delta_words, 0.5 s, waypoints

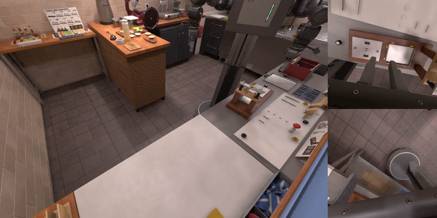R 201 393 1047, 0 100 0, 5 0 100, 110. L 769 433 801, 0 100 -1, -80 0 -60, 28. Base. Camera 1580, 0 71 70, 100 0 0

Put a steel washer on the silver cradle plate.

R left 2 down 2 near 1 tipaway 0 L left 3 down 1 near 3 tipaway 0 B470500517
